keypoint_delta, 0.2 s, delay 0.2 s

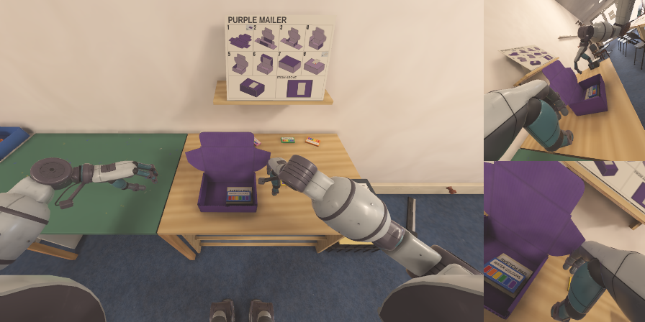R 133 607 394, 0 100 1, -2 -1 100, 82, tips 21 7 153, 30 109 154, 6 109 154. L -376 566 359, 34 92 18, -82 38 -44, 35, tips 22 -30 153, 30 -86 154, 6 -86 154. Base. Head 0 50. Camera 1543, 0 77 64, 100 0 0

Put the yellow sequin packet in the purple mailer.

R574522570505499493494501501t500500500i500500500m500500500 L500501500497501498504498502t500500500i500500500m500500500 B500500500
